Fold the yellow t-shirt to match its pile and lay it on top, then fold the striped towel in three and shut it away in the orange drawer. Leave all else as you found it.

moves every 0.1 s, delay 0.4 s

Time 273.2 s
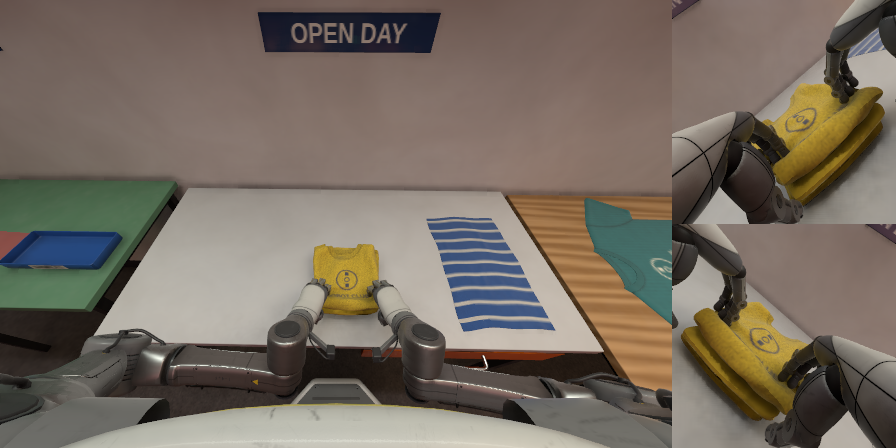C550 R530667310494597524477476594055t513515635i525587636m507586635r488587631e622621246 L489667311506597523476524406055t513485634i525414635m507413635r489413632e392626267 E500550

R503474508492497497500 L496474505493503502500e498488522
R505475511492496497500 L493475507492504503500
R506476513492495498500 L491477508492504503500
R507479512494496498500 L490479509494504502500
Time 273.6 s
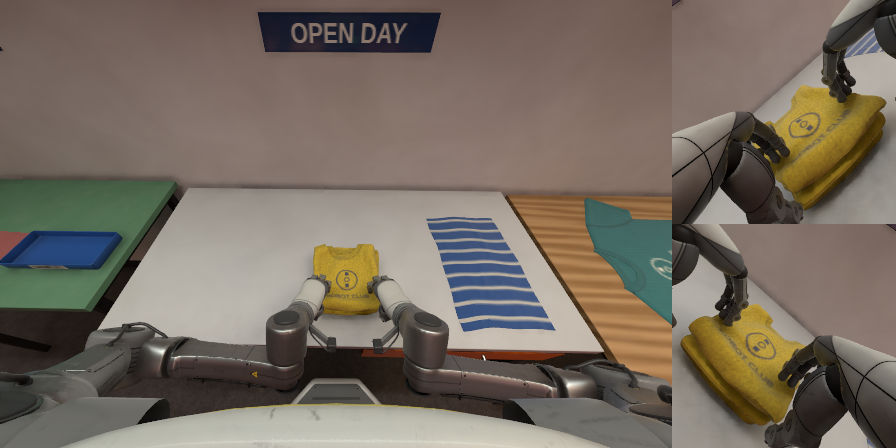C550 R530662311495598517477482596058t513514635i525588636m507588635r488588631e622620251 L489662311505598517476518405058t513486634i525412635m507411635r489411632e393625270 E500550

R509482510497497499500 L489481508497503501500
R511483510499497499500 L487483507499503500500
R514485510499497499500e516475511 L484485508499503500500
R515486511499497500500e514480503 L483486509499503500500
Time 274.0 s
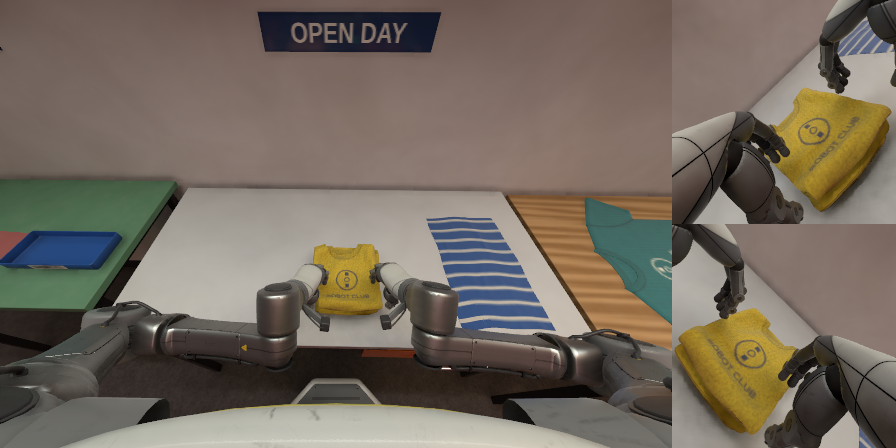C550 R532652314498600506471494595058t512514635i525589636m507588635r488589631e625614263 L487652314502600506470506405059t512487634i525412635m507411635r489411632e392619278 E500550

R516487512499497500500e497517474 L482487510499503501500
R519487511e481543455 L480488510e477475503
R524489509500498499500e485533461 L477488509500502500500
R526490510500497499500e502504481 L475490510500503500500
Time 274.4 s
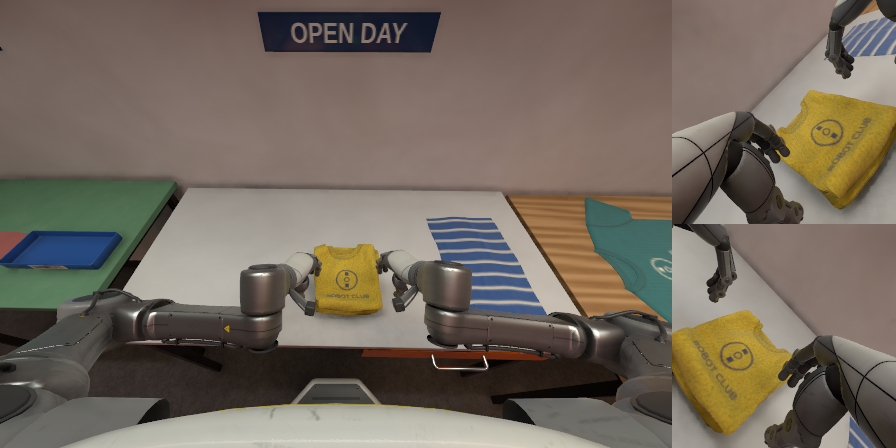C550 R537645319499600502466498594058t512514635i525589636m507588635r488589631e630605268 L481645317501600502466503406059t512487634i525412635m507411635r489411632e386612282 E500550

R526492511e515485494 L474492512499503500500
R525494512500498499500e519479498 L474494513499503500500
R523496510500498499500 L477496510
R519497507 L481497507500501500500
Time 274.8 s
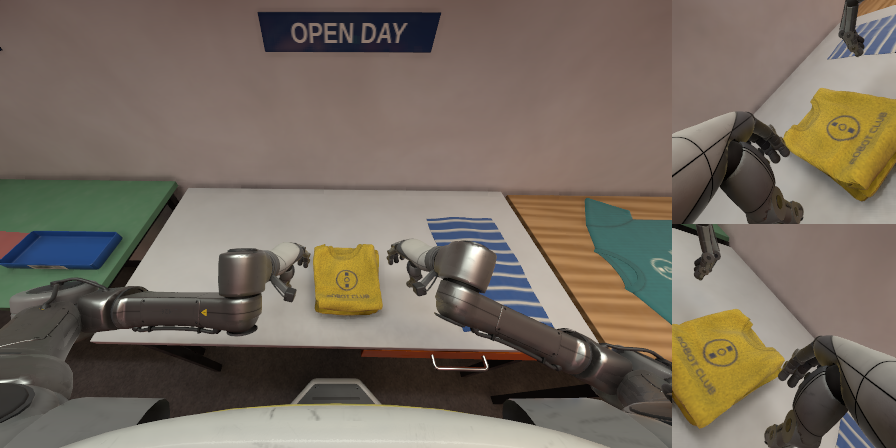C550 R546639325499600501462499592058t512514635i525589636m507588635r488589631e627614256 L472639322501600501462502408059t512487634i525412635m507411635r489411632e376602283 E500550

R514498504500499500500 L486498504500501500500
R507499501 L492499502
hold
hold
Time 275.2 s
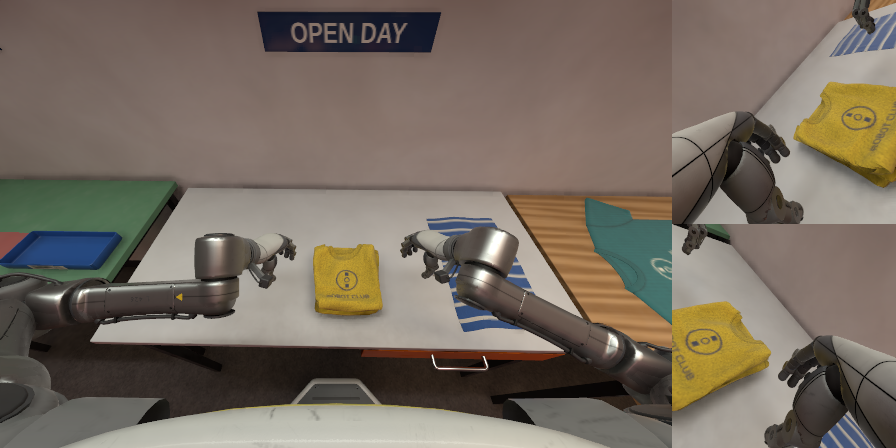C550 R556637329500600500459500591058t512514635i525589636m507588635r488589631e634606253 L462637327501600500458500409059t512487634i525412635m507411635r489411632e366591279 E500550

hold
R497500501 L504499501
R493500503500501500500 L508499503500499500500
R489500506500502500500 L512500506500498501500
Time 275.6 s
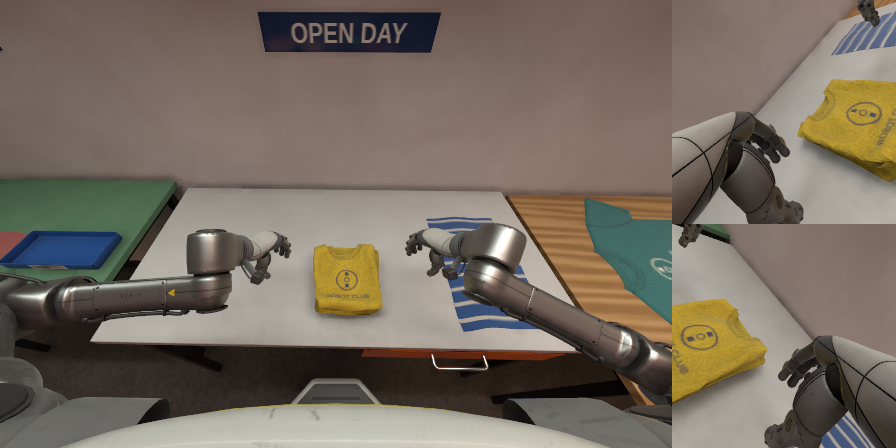C550 R559637330500600500458500591058t512514635i525589636m507588635r488589631e637603252 L459637328501600500458500409059t512487634i525412635m507411635r489411632e363588277 E500550

R486500508500503500500 L516501509500497501500
R483501510500503500500 L519502511500497500500
R481502510500503500500 L520503512500497500500
R481504510501504500500 L520504511500497500500
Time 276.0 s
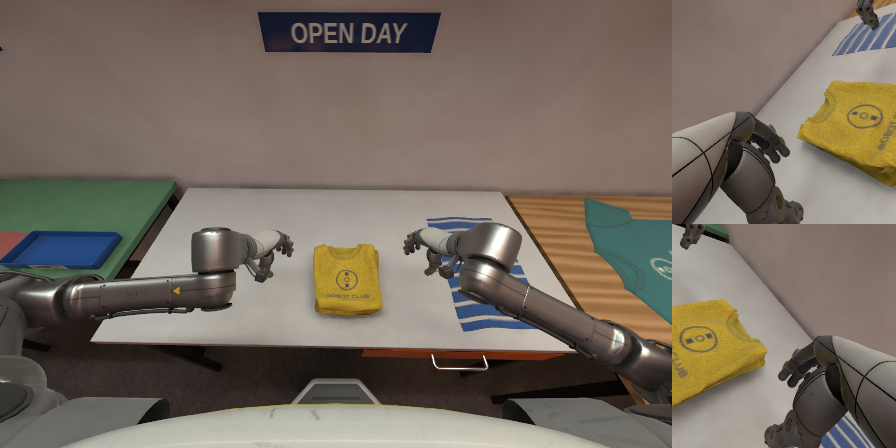C550 R557637331500600500459500591058t512514635i525589636m507588635r488589631e636604254 L461637330500600500458500409059t512487634i525412635m507411635r489411632e365589279 E500550

R482505509501504500500 L520504511501496500500
R483506509500504500500 L518505510501496500500
R484506509500503500500 L517506510500497500500
R485507509501503500500 L516507510500497500500
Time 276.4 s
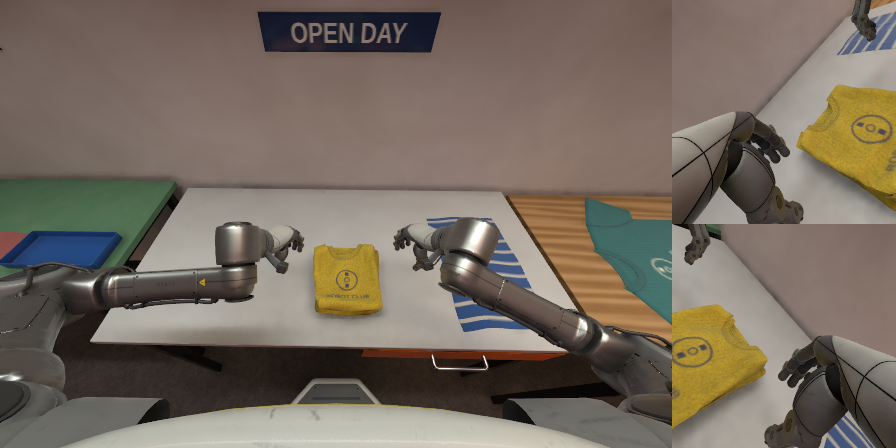C550 R550638336500600499463501593058t512514635i525589636m507588635r488589631e629610260 L469639334500600499462499407059t512487634i525412635m507411635r489411632e373594286 E500550

R485508508501504500500 L515508509501496500500e518508511
R486509507500504500500 L514509508501496500500
R487509507500504500500 L513509508500496500500
R488510507501503500500 L512510507500497500500
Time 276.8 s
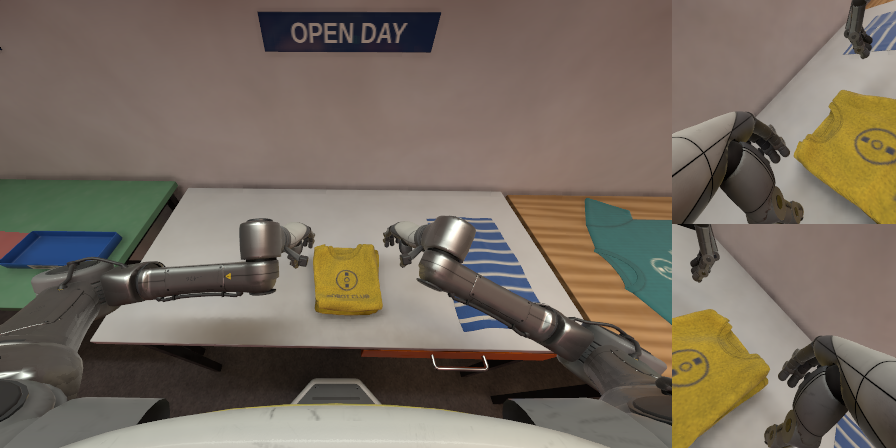C550 R544641340500600499468501595058t512514635i525589636m507588635r488589631e621616266 L476641339500600499467499406059t512487634i525412635m507411635r489411632e382600292 E500550

R489510507501503500500 L510510507501497500500
R490510506500504500500 L509510506501496500500
R491511506500504500500 L508510505500496500500
R492512506 L507512505
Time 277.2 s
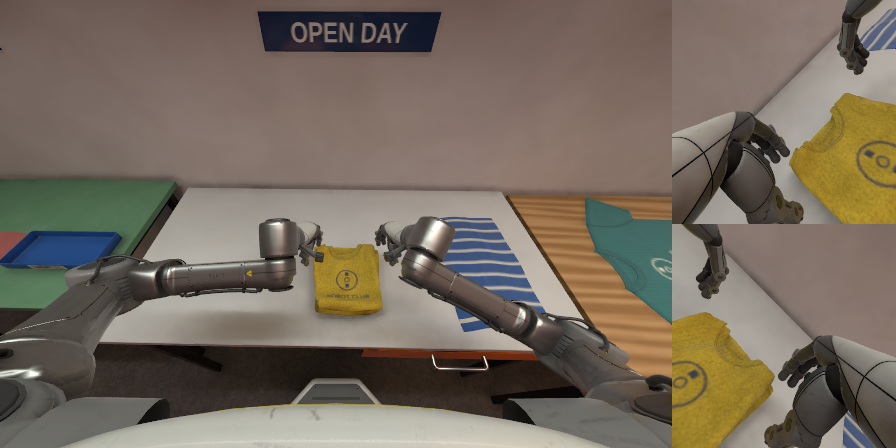C550 R537645344500600499474500597058t512514635i525589636m507588635r488589631e614620269 L482645343499600499473499404059t512487634i525412635m507411635r489411632e389603295 E500550

R492513505501502500500 L506514505500499500500
R493516504 L505516504501499500500
R494519503 L504518503
R496519502 L503519501
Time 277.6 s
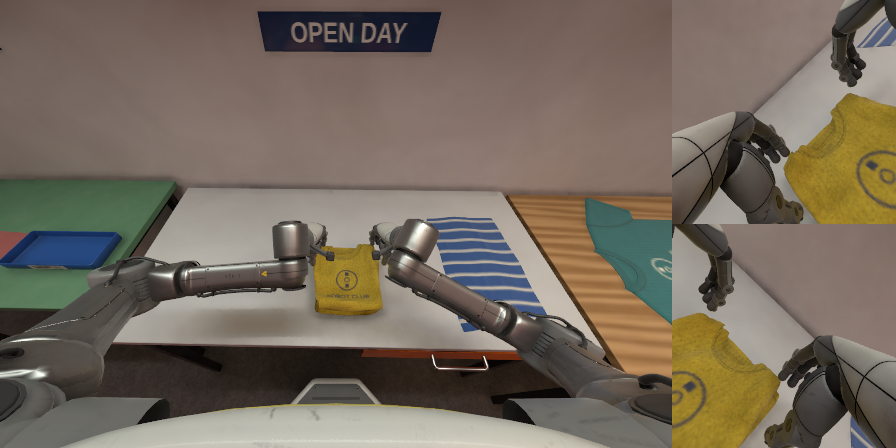C550 R533650347500600499479501598058t512514635i525589636m507588635r488589631e608623271 L486650346499600499478499403059t512487634i525412635m507411635r489411632e395607296 E500550

R497518500 L502519500e503505497
R498517499 L502517499
R499515499 L501514499
R500511499e500500499 L500511499
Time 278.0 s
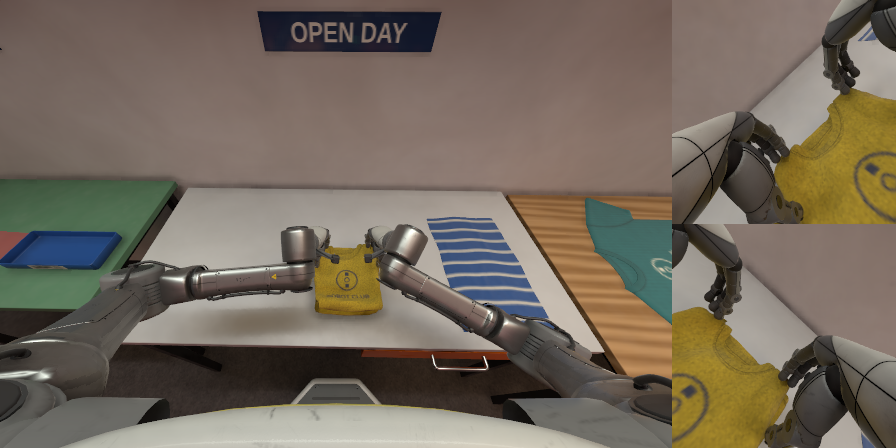C550 R531657349500600500480500598058t512514635i525589636m507588635r488589631e604626270 L488656348499600500479499402059t512487634i525412635m507411635r489411632e398610296 E500550

R500508499 L500508499
hold
R500501499
Rt500499500
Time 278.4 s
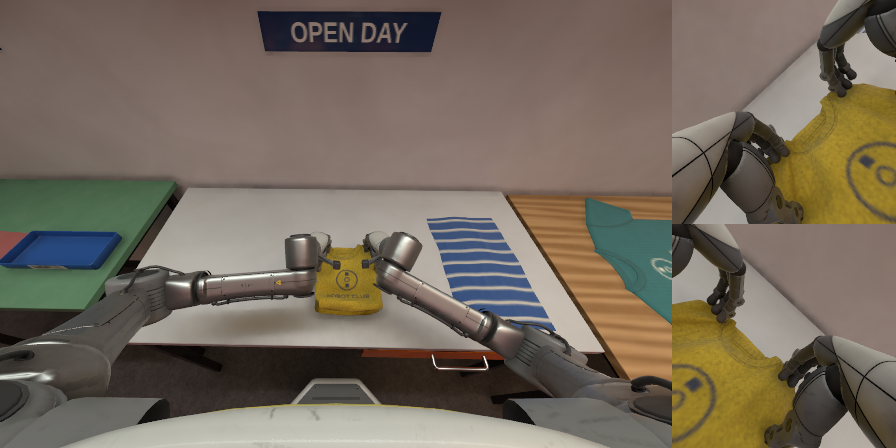C550 R530664349500600500480500598058t512514635i525589636m507588635r488589631e602628268 L489664348499600500479500402059t512487634i525412635m507411635r489411632e400613294 E500550

Rt500499499
R500499499m500501500 L500499499
R500496499i500500499 L500495499
R500491499 L500491499
R500484499 L499485499
R501480499 L499480499
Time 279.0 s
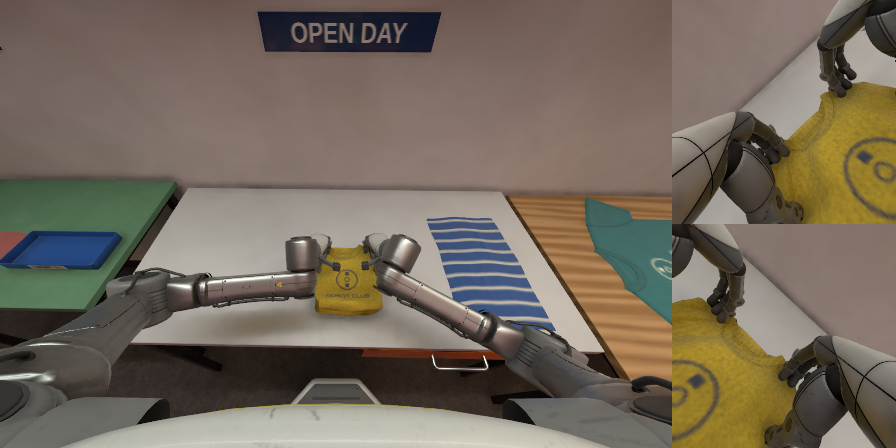C550 R530666349500600500480500598059t512513634i525589636m507588635r488589631e603628268 L489666348499600500479500402059t512487634i525412635m507411635r489411632e400614293 E500550

R501478499500499500500i500500501 L499477499500501500500
R501477498500498500500 L498477499e495488509
R503477498500497500500 L496478498500503500500
R506479497500496500500 L493479497500504500500
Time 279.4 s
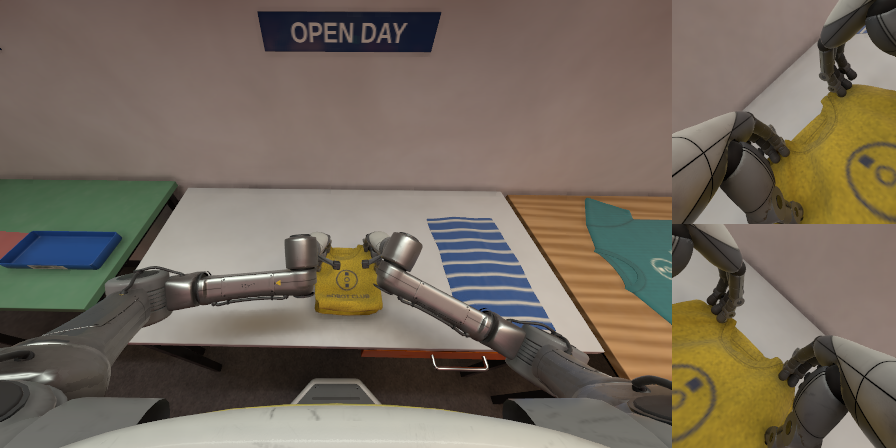C550 R530663349500600500480500598060t512513634i525589635m507589635r488589631e603627269 L489663348499600500479500402059t512487634i525412635m507411635r489411632e399613294 E500550

R510481496499495499500 L490480496500505500500
R513481495499495500500 L487481494500505500500
R516482494500495500500 L483483493499505499500
R519483493500495500500 L480483492499505499500
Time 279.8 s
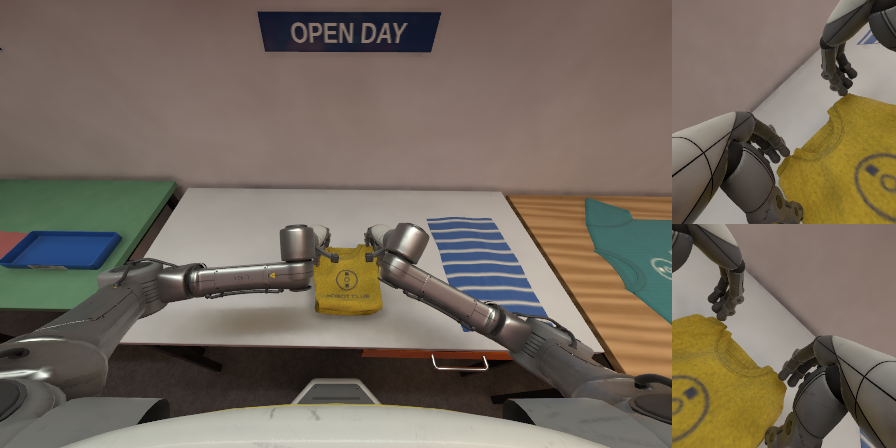C550 R531654349500600501478499597060t512513634i525589636m507589635r488589631e605625271 L488654348499600500477500403059t512487634i525412635m507411635r489411632e397608297 E500550

R522484492500495500500 L477485491500505500500
R524485491500495500500e528481492 L474486490500504500500e472480491
R527487490500495500500e529479489 L471487489500504500500
R529489490500496500500e529478486 L470488489500505500500
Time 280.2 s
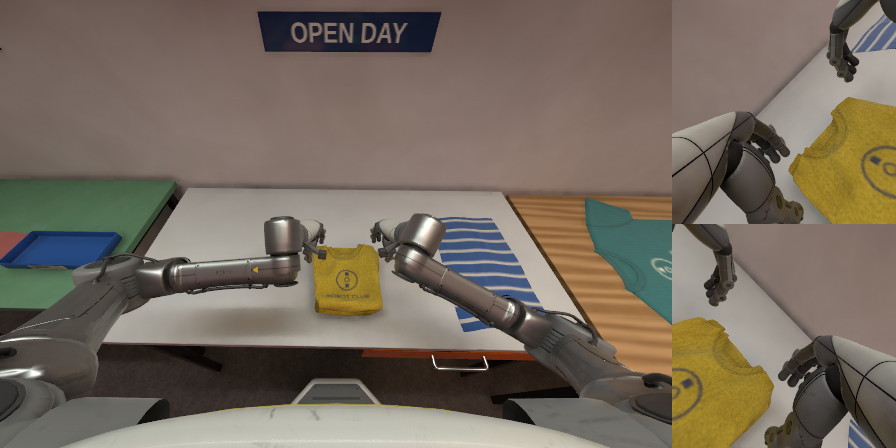C550 R536646347500600500471500596060t512513634i525589636m507589635r488589631e612620272 L483646346500600500470500405059t512487634i525412635m507411635r489411632e390603296 E500550

R529491490500496500500e526479484 L471491489499505500500
R526493491499496500500 L473494489499504500500
R520496493499497500500 L479496491
R515498495500498500500 L485497494500502500500
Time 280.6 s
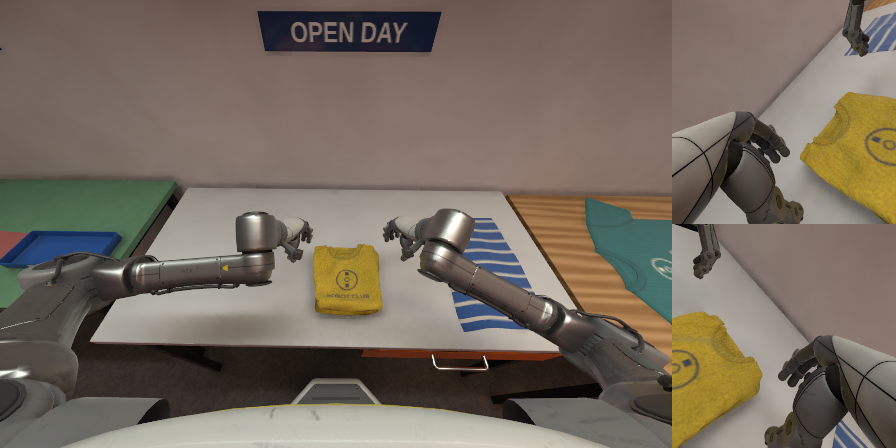C550 R546640344500600500464500593060t512513634i525589636m507589635r488589631e623613267 L472640342500600500463500407059t512487634i525412635m507411635r489411632e378595291 E500550

R508499497 L492499497
R503499498
L499500499
hold
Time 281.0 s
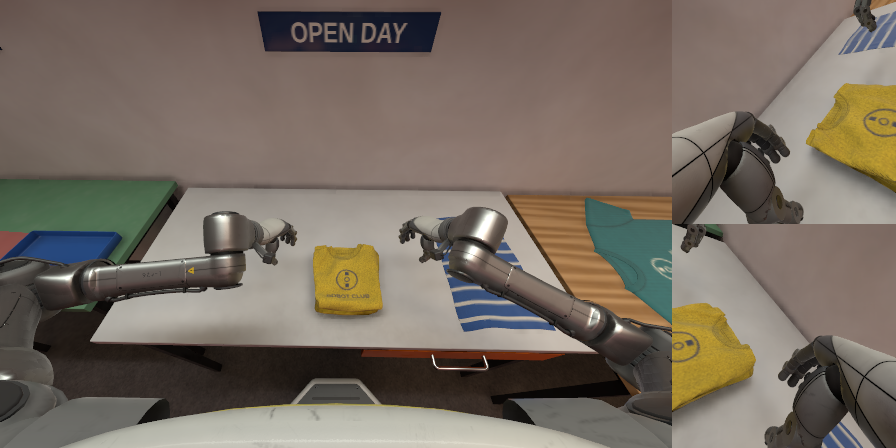C550 R556637341500600500459500591060t512513634i525589636m507589635r488589631e633605261 L462637339500600500458500409059t512487634i525412635m507411635r489411632e367587284 E500550

hold
R498501500500502500500 L502501500500498500500
R496504501500503500500t500501501 L504503502500496500500m500501500
R494507503500505500500i500499500m500499500 L506507504500495500500
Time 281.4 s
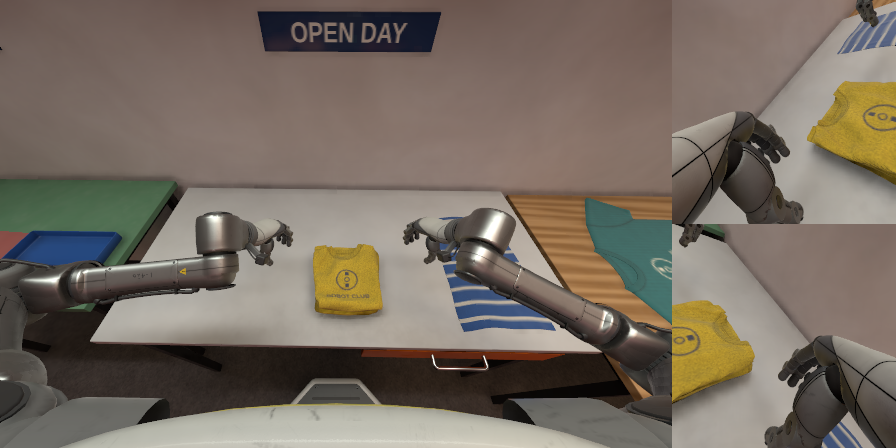C550 R559637340500600500458500591060t512513634i525589636m507589635r488589631e635603259 L459637338500600500457500410059t512487634i525412635m507411635r489411632e365586282 E500550

R493508505500507500500t500501500 L508509506500493500500r500501500
R490511505500509500500 L510511507501491500500t500499500
R489513505500510500500m500499500 L511513507501490500500
R489514505500510499500 L511514506500490500500i500501500
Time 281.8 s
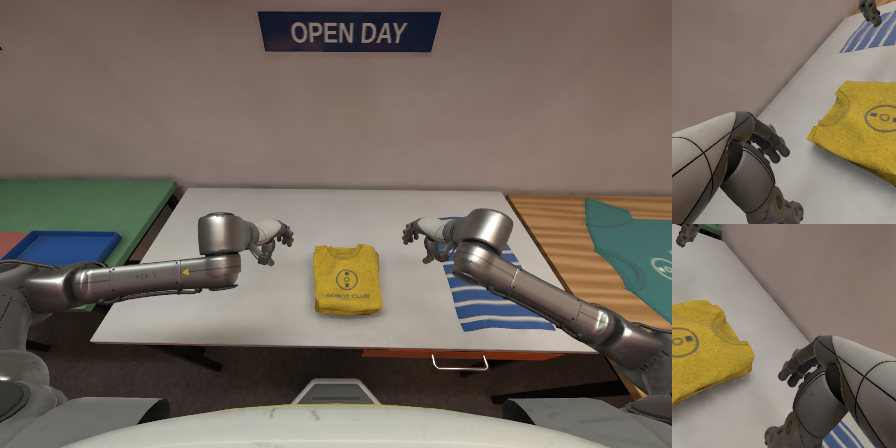C550 R558638340500600500460500592060t512513634i525589636m507589635r488589631e634605260 L460638339500600499459500409059t512487634i525412635m507411635r489411632e366587283 E500550

R490514505501511499500t500501500r500499500 L511514506500490500500r500501500
R490515504501511500500i500499500 L510515506501490501500m500501500
R491515503500510500500i500500499 L509515505501490501500m500501500
R491515502500510500500i500499500m500499500 L509515505500489500500t500499500
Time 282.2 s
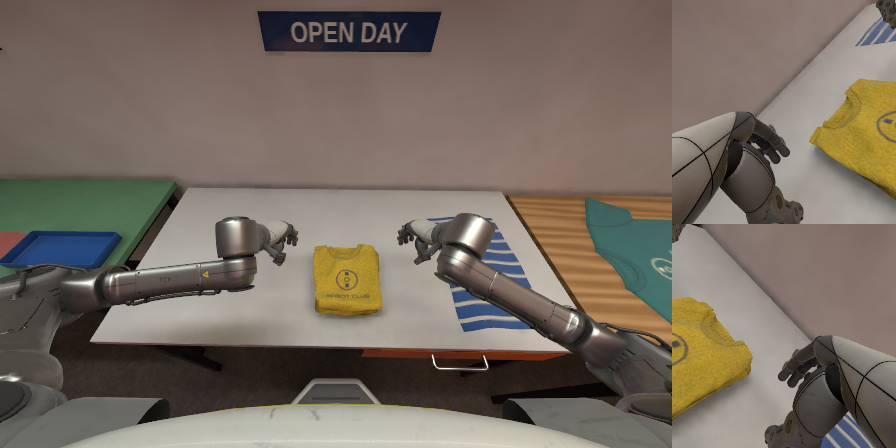C550 R555643343500600499471501596058t513514634i525588636m507588635r488589631e627612261 L464643342501600500471500404058t512486634i525412635m507412635r489411632e373595285 E500550

R492515502500510500500 L509515505500489500500e519515504
R493516502500510499500 L508516504501490500500
R493517502501509499500 L507516503501492500500
R493517501501507500500 L506517503500493500500
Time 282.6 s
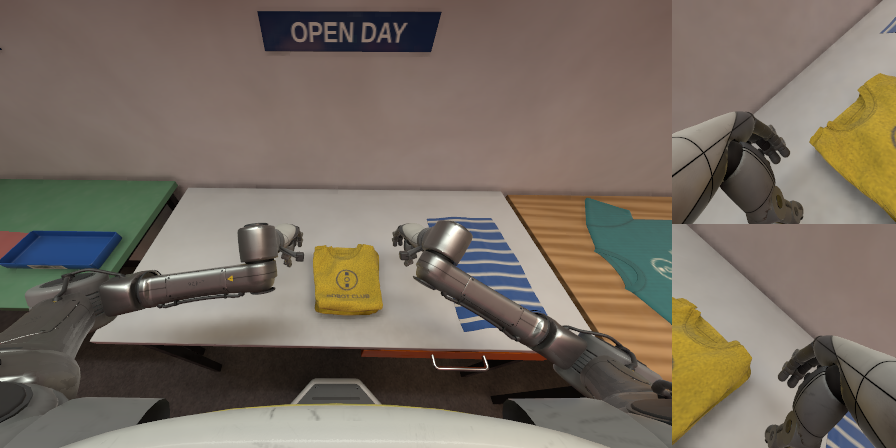C550 R551649345500600499486501599057t513514634i525587636m507588635r488588631e618620262 L468649345500600500485500401057t513486634i525413635m507413635r489412632e381604287 E500550

R494517501500505500500 L505518503500495500500
R494518501500504500500 L505518502501496500500
R494518500501504500500 L505518502501496500500
R494519499501503500500 L506518501500497500500e511508500
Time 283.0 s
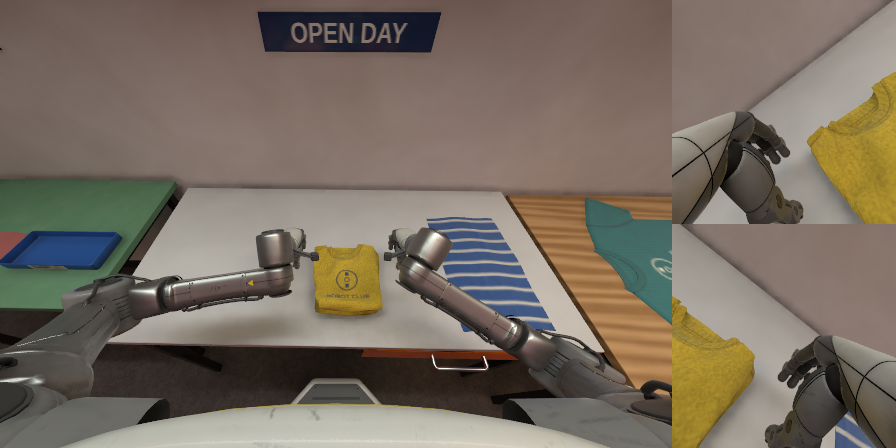C550 R548657346500600499501501600056t513515634i525587636m507587635r488588631e610626261 L471656347500600500500500400056t513485634i525413635m507413635r489412632e388610287 E500550

R494519499500502500500 L506518499500498500500e510507500
R493512499 L508513499e510506501
R491505499 L509506499e510504502
R491500499 L510500499e509502504
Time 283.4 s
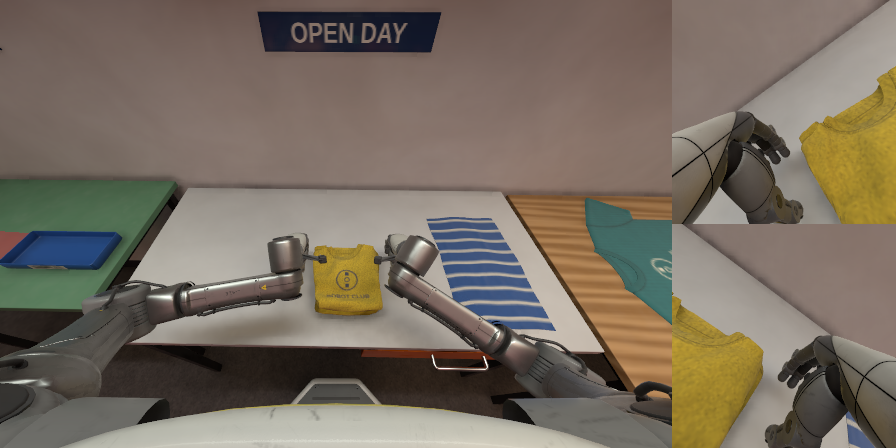C550 R545664347500600500508500600056t513515634i525587636m507587635r488588631e605630260 L473664348500600500507500400056t513485634i525413635m507413635r489412632e394615286 E500550

R492499499 L508499499
R495499499 L504499499
hold
hold
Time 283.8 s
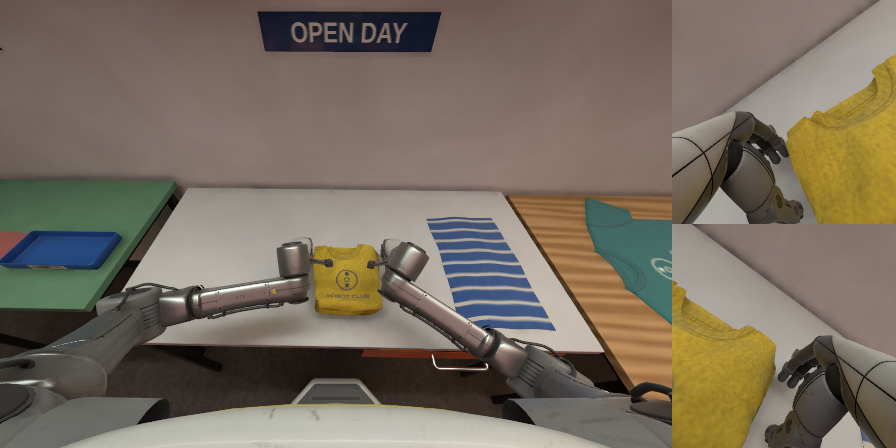C550 R542670347500600499510501600056t513515634i525587636m507587635r488588631e601632259 L477670348500600500508500400056t513485634i525413635m507413635r489412632e397618286 E500550

hold
R498499499 L502499499
R496499499 L504499499
R495499499 L505499499
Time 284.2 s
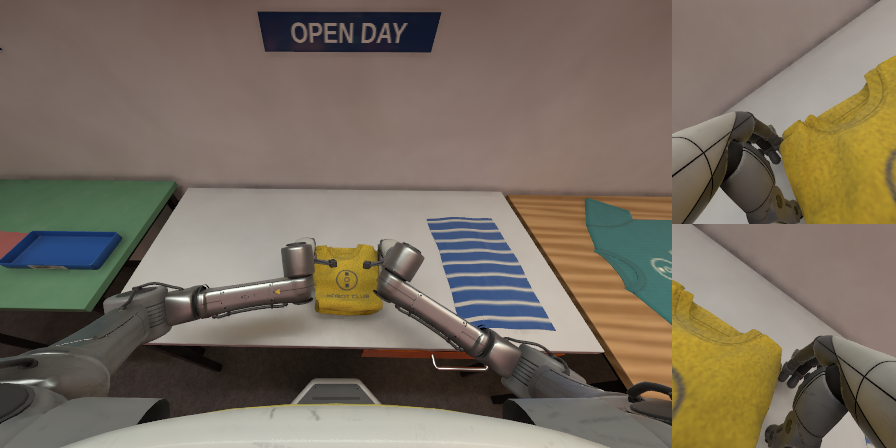C550 R540670347500600500509500600056t513515634i525587636m507587635r488588631e600632260 L479670348500600500508500400056t513485634i525413635m507413635r489412632e399618287 E500550

R496499499 L504499499
R496499499e499499505 L504499499
R495499499 L505499499
R495499499 L505500499i500501500
R495499499 L505500499
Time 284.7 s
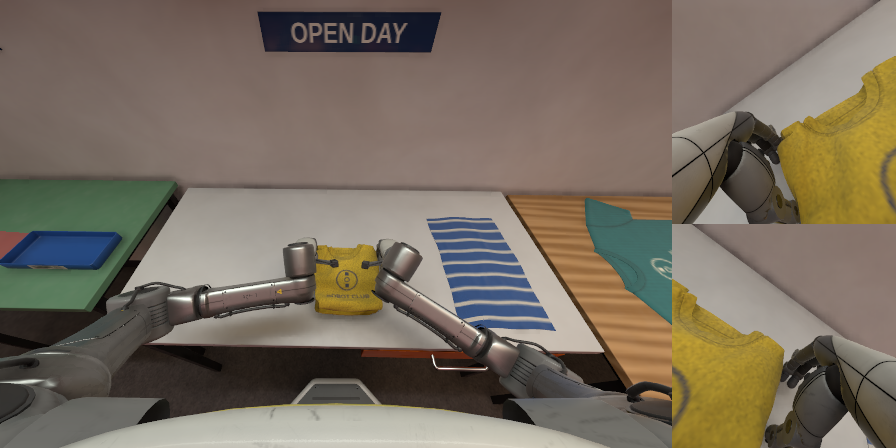C550 R539670347500600499509501600056t513515634i525587636m507587635r488588631e599633260 L480670348500600500508500400056t513485634i525413635m507413635r489412632e400619287 E500550

hold
Li502501500
Ri502500500
Ri503500499 Li503501500
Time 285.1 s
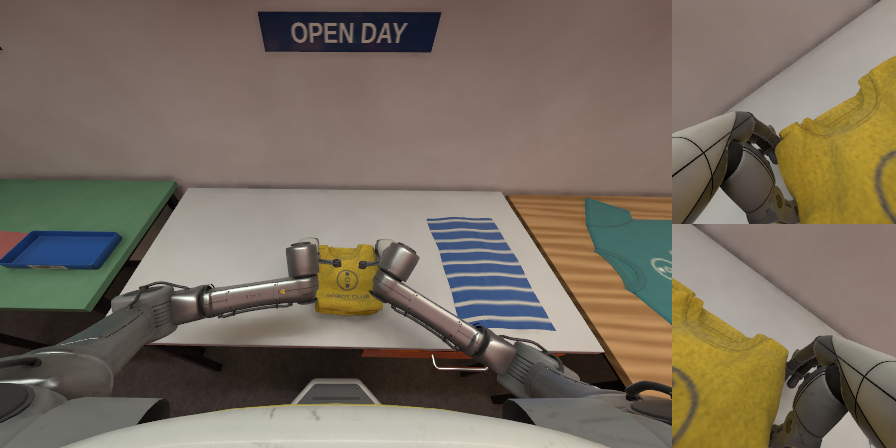C550 R537670347500600500510500600056t513515634i524587636m507587635r488588631e598633261 L482670349500600500509500400056t513485634i524413635m507413635r489412632e402619288 E500550

hold
Ri503499500 Li504501501
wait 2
Li504501500
hold
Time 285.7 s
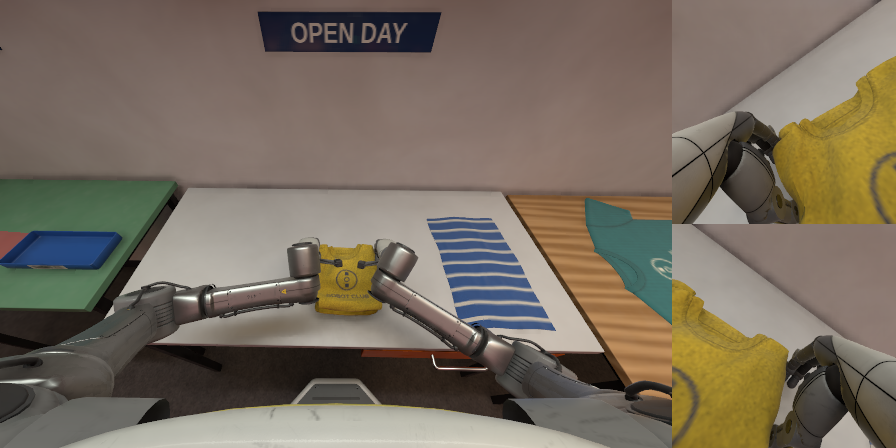C550 R537670347500600500510500599056t513515634i524587635m507587635r488588631e597633261 L482670349500600500509500400056t513485634i523413635m507413635r489412632e403619288 E500550

hold
R502499499 L499500498
R506499499 L495499498
R511497499i502500500 L490498498
R514494499i499500500 L487495498i499500500
R512487498 L487488498i497499500
R510480498 L490480498e489490504
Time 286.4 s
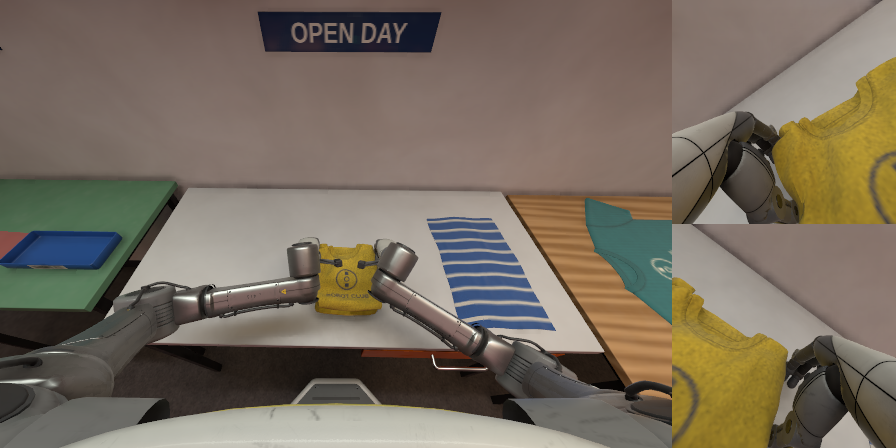C550 R537670347500600500510500599056t513515634i525587635m507587635r488588631e598633261 L482670349500600500509500400056t513485634i526413636m507413635r489412632e402619288 E500550

R509475498 L491475499e490488507
R508474498500499500500 L492473498500501501500
R509475498500495500500 L491474497500505501500
R510477497500491500500 L490477496500509500500
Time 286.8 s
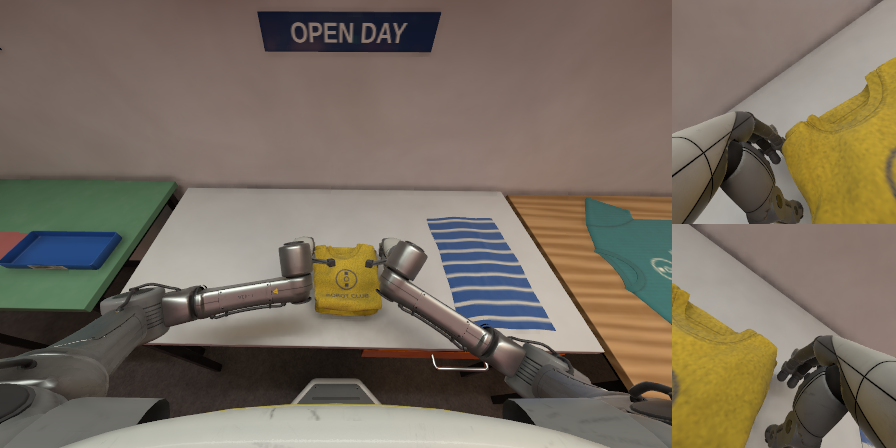C550 R542667347500600500509500600056t513515634i526587635m507587635r488588631e601631260 L477668348500600500508500400056t513485634i527414636m507413635r489412632e398618286 E500550

R511477496500489500500e525482505 L488478496500511500500
R511478495500488500500 L487479495500512500500
R512479495500488500500 L487479494500512500500
R513480494500488500500 L487479492500512500500
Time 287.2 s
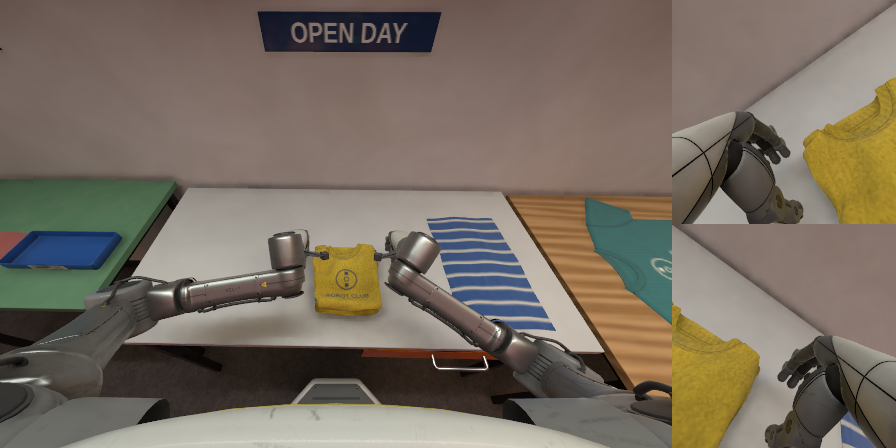C550 R545657346500600500507500600056t513515634i525586635m507587635r488588631e606629261 L474657348500600500505500400056t513485634i525413636m507413635r489412632e393613288 E500550

R513479494500488500500 L486479491499512500500
R513480493500488500500 L486480490499512500500e475473496
R513483493500489500500 L486483491500511500500e477474495
R512486494499491500500 L487486492500509499500e480478493
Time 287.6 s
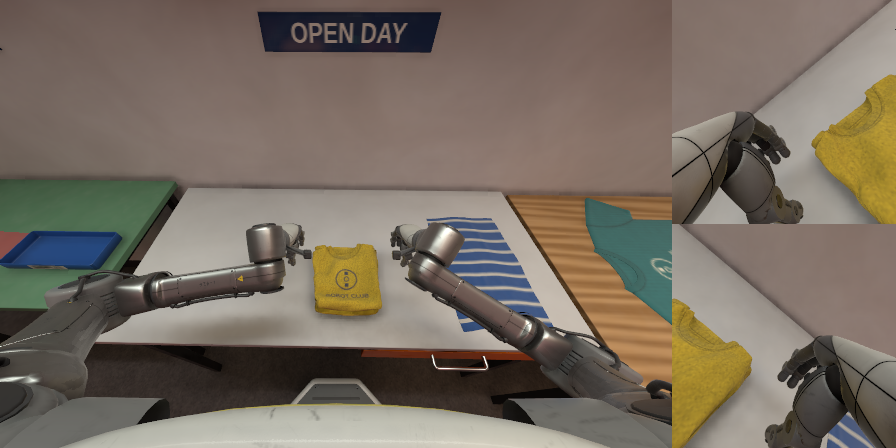C550 R550649345500600500490500599056t513515634i525586635m507587635r488588631e616621262 L468649346500600501489500401056t513485634i525413636m507413635r489412632e383605287 E500550

R509489495499493501500 L490489493500507499500e485483494
R507491496500495501500 L493492495499504500500
L496495497499502500500
L499498498500501500500
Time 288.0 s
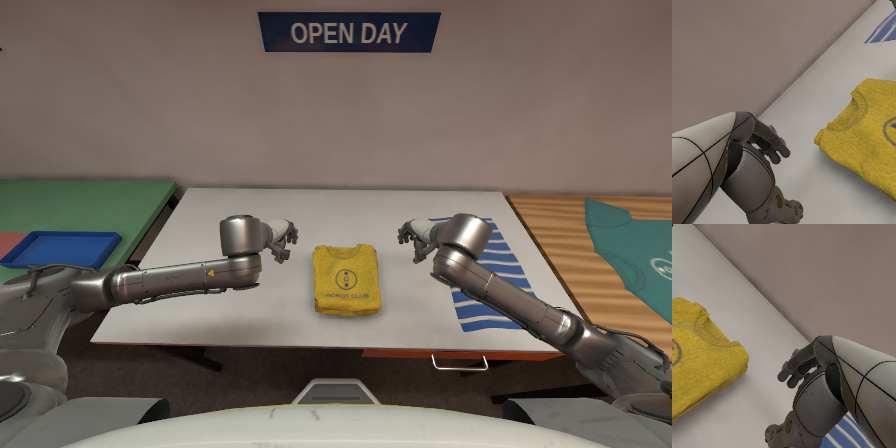C550 R556641343500600501473500596056t513515634i525586635m507587635r488588631e627612261 L463641342499600500472500404056t513485634i525413636m507413635r489412632e373595285 E500550

hold
hold
R498501501500501500500t500501500r500499500 L502502501500499500500r500501500
R497503502500503500500t500502500i500499500m500498500r500498500 L504504503500497500500t500494500i500503500m500502500r500502500
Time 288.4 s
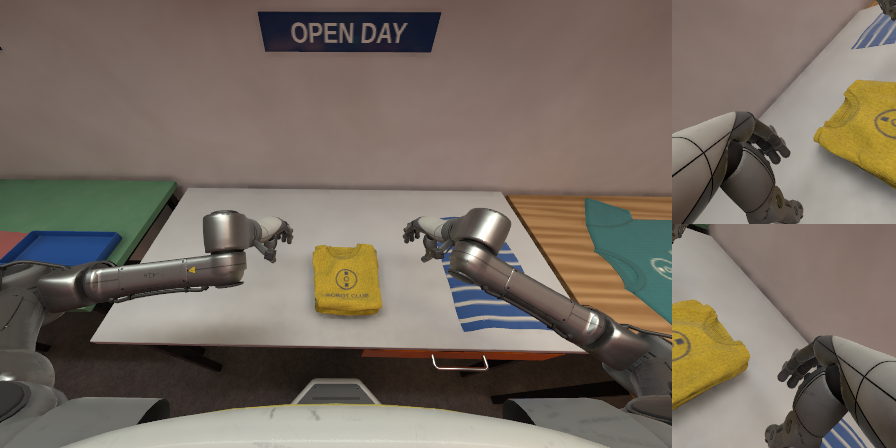C550 R559637341500600500466500594056t513515634i525586635m507587635r488588631e632607260 L460637341500600500465500406056t513485634i525413636m507413635r489412632e368589283 E500550

R495506503500505500500t500506500i499497500 L506507505500495500500t500499500i500501500
R493509504500506500500t500501500i500499500 L507509506500494500500t500496500i500503500r500503500
R491512505500507499500t500503500i500498500m500498500r500498500 L509512507500493500500t501487498i499508499m500505499
R490513505500508499500t500510498i500493499m500496499r500497500 L510514508500492500500t500497500i500503500m500503500r500503500
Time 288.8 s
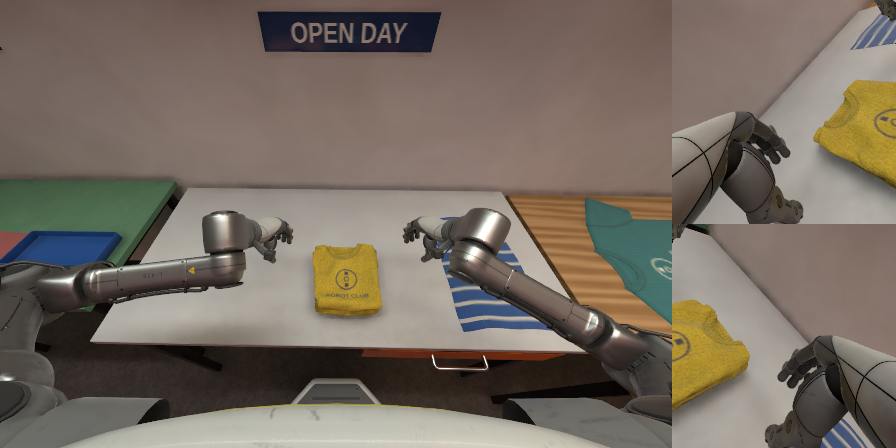C550 R558638342500600500466500594055t513515634i525586635m507587635r488588631e631608260 L460638341500600500465500406056t513485634i525413636m507413635r489412632e368590283 E500550

R490514505500508500500t499500500i500499500m500499500 L510515508500492500500t500497500i500503500m500502500r500503500
R490514505501508500500t500507499i499495499m500497499r500497500 L510514507501492500500t500494499i500505499m500503500r500504500
R491515505501508500500t499497501i500501500m500499500r500499500 L510514506501491500500t500501500i500501500
R491515504500508499500t500503500i500498500r500497500 L509515505500491500500t500496500i500503500m500502500r500503500
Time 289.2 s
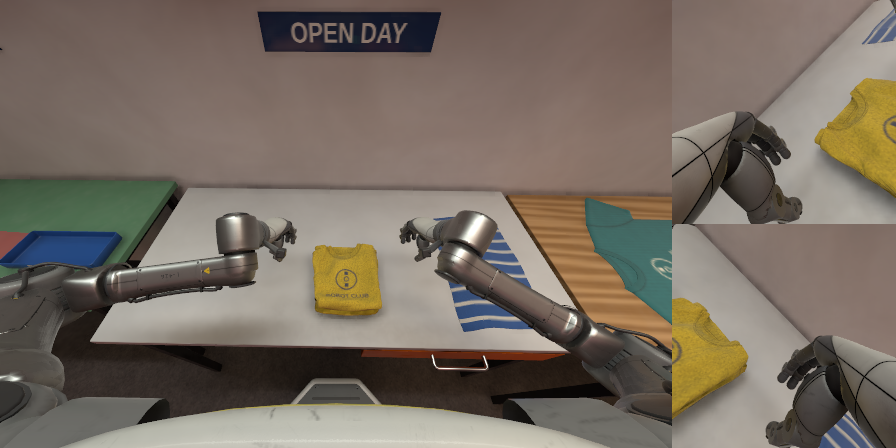C550 R556641343500600500473500596050t513518634i525585635m507585635r488586631e626613261 L462641343500600500471500404050t513482634i525415636m506415635r489415632e373595286 E500550

R492515503500509499500t500510499i500494500m500497500 L508515505500492500500t499503501i500500501
R491516503501509500500t500500501i500498500m500498500r500497500 L508515504501492500500t500501500i500502500m500503500r500503500
R492516502501508500500t500503500i500499500 L507514503501492501500t500495499i500504499e516512503
R492516502500508500500t499494501i500502501m500499501 L507515502500492500500t500501500i500501500e516511503
